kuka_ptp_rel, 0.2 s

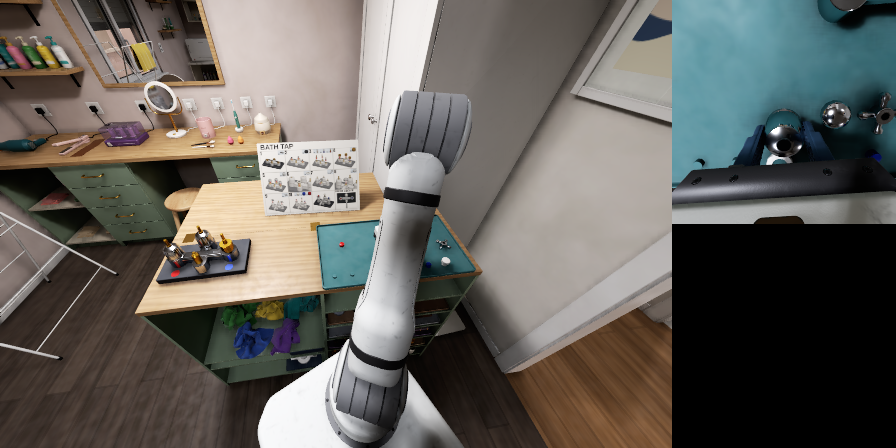R joints 48 24 122 0 34 -26, 354 -322 29, -1 1 -100, -37 -93 0, 48. Torso joints 480. Base. Head -31 43. Camera -5 107 657, 63 -38 -68, -51 -86 0

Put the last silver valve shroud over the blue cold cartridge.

PTP_REL {A1 -2.82, A2 -2.51, A3 0.56, A4 0.03, A5 1.94, A6 2.79}
GRIP(38.9)
